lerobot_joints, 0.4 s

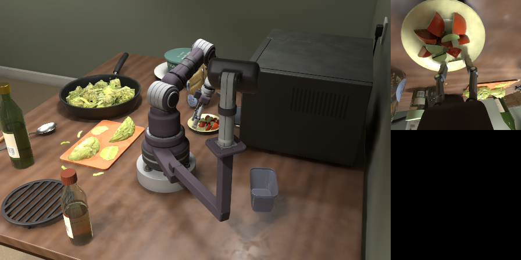R joints -27 63 16 76 -4 56 64, 189 217 26, -35 9 -93, -39 -92 5, 40. Camera -318 -904 719, 35 78 -51, 91 -41 0
{"j1.pos": -27.5, "j2.pos": 62.5, "j3.pos": 16.4, "j4.pos": 75.7, "j5.pos": -3.7, "j6.pos": 56.1, "j7.pos": 63.5, "grip.pos": 43}

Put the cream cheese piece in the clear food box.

{"j1.pos": -27.6, "j2.pos": 63.3, "j3.pos": 16.2, "j4.pos": 75.4, "j5.pos": -3.6, "j6.pos": 55.6, "j7.pos": 63.3, "grip.pos": 43}
